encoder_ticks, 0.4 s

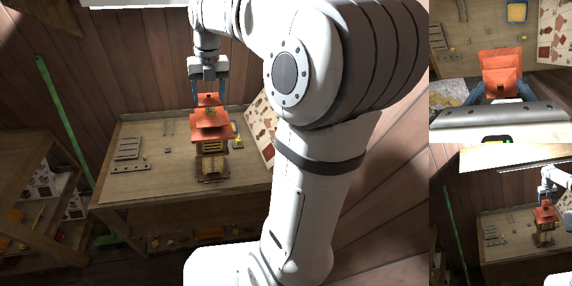R joints -14 9 92 0 79 12, 518 111 393, 0 0 -100, 3 -100 0, 69. Torso joints 530. Head -6 46. Camera 4 142 722, 69 -7 -72, -10 -100 0
1892,2150,3095,2045,2945,2182,69,530,1985,2575

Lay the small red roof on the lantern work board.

1818,2167,3058,2045,2966,2256,65,530,1985,2575
